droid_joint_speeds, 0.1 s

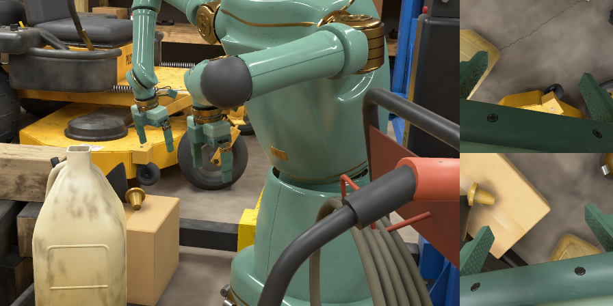R joints 17 112 -57 131 77 -44 40, 248 -472 528, -25 -5 -97, -23 97 1, 110. L joints 110 5 -105 124 108 -93 147, 351 -16 597, -13 0 -99, 0 100 0, 110. Torso joints 35. Camera 1112 1127 1054, -55 -78 -29, -82 57 4

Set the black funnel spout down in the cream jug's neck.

[-0.07, 0.12, -0.32, -0.38, -0.09, 0.57, -0.79, 0.00, 0.00, 0.00, 0.00, 0.00, 0.00, 0.00, 0.00, 0.00, 0.000]
